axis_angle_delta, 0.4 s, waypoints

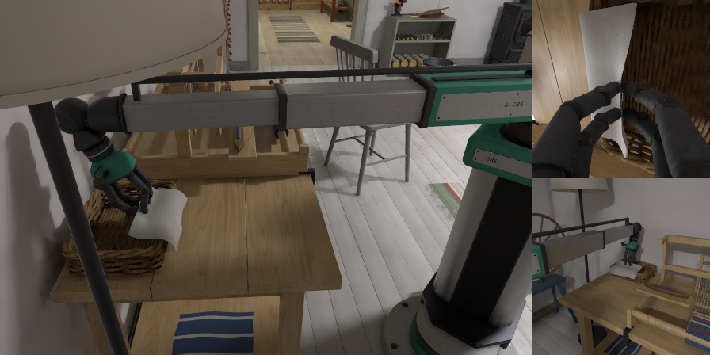R 778 -635 818, -28 27 -92, 68 -62 -39, 0, tips 18 -7 148, 18 7 148, -18 7 148, -18 -7 148. Camera 1138 65 1358, -64 -55 -54, -66 75 1

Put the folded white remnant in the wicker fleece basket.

position: 0.0 0.0 -4.9; thumb: 0.0 1.6 -0.8; index: 0.0 -2.2 -1.1; middle: 0.0 -2.1 -1.1; ring: 0.0 2.1 -1.1
